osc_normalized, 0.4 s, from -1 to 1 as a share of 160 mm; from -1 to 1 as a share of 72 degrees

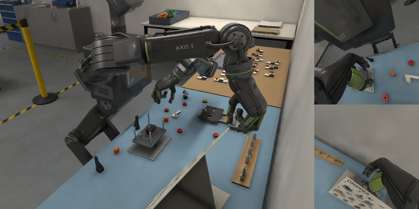R 587 -273 319, -33 3 -94, 94 -11 -34, 16, tips 15 31 124, 23 62 126, 6 62 125, -10 40 66, -21 39 60. L 229 16 157, 0 1 -100, 91 41 1, 37, tips 15 -21 124, 23 -72 125, 6 -73 125, -10 -40 66, -21 -39 59. Base. Camera 654 -821 673, -42 76 -50, 88 48 -2

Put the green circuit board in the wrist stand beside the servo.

[0.121, 0.417, -0.366, -0.007, -0.086, 0.032, 0.65, 0.000, 0.000, 0.000, 0.000, 0.000, 0.000, 0.000, 0.000, 0.000, 0.000, 0.000, 0.000, 0.000, 0.000, 0.000, 0.000, 0.000, 0.000, 0.000, 0.000, 0.000, 0.24, 0.000, 0.000, 0.000, 0.000, 0.000, 0.000, 0.000, 0.000, 0.000, 0.000, 0.000, 0.000, 0.000, 0.000, 0.000, 0.000, 0.000, 0.000]
